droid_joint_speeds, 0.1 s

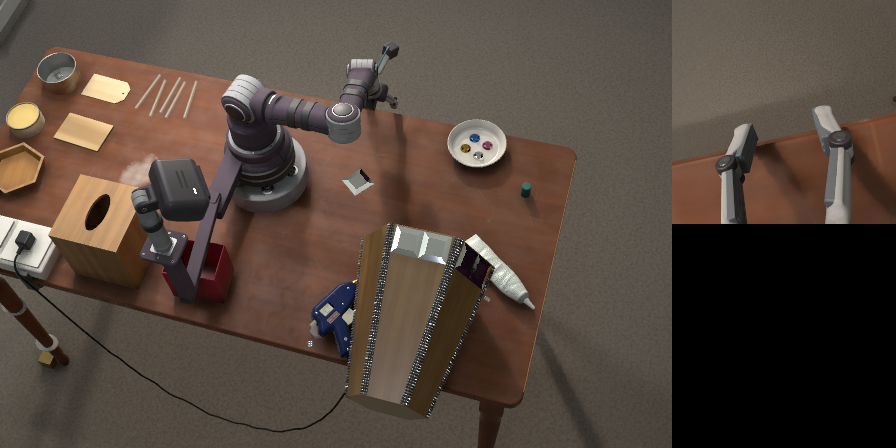R joints 12 85 78 116 52 -7 102, 174 226 19, 0 44 -90, 100 0 0, 44. Camera 573 -898 1523, -23 47 -86, 95 30 -9

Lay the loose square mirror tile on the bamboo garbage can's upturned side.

[0.49, -0.12, 0.13, 0.31, -0.05, 0.05, 0.03, 0.43]
